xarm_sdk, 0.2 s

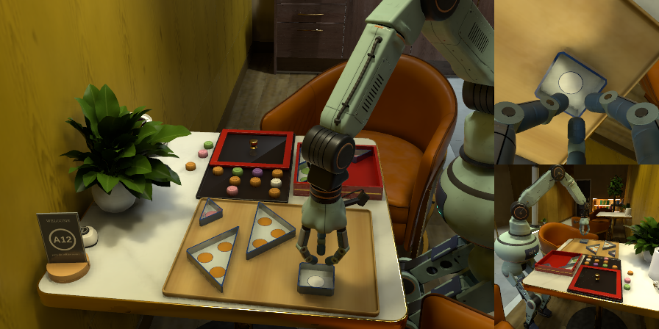R 294 415 838, 0 -2 -100, -19 98 -2, 19, tips 0 -17 147, 15 9 147, -15 8 147. Base. Camera 184 1243 1538, 26 -82 -50, -96 -29 -2
arm.set_servo_cartesian([293.6, 415.3, 837.9, -179.1, -0.1, -168.8])
arm.set_gripper_position(111)
arm.move_thumb(0.0, -17.4, 146.5)
arm.move_index(15.1, 8.8, 146.7)
arm.move_middle(-14.9, 8.4, 146.5)
base.move(0.0, 0.0, 0.0)

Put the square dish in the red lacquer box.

arm.set_servo_cartesian([294.8, 441.0, 838.6, -179.8, 0.2, -171.0])
arm.set_gripper_position(114)
arm.move_thumb(0.0, -17.3, 146.5)
arm.move_index(15.4, 8.7, 146.7)
arm.move_middle(-14.4, 8.7, 146.7)
base.move(0.1, 0.0, 0.0)
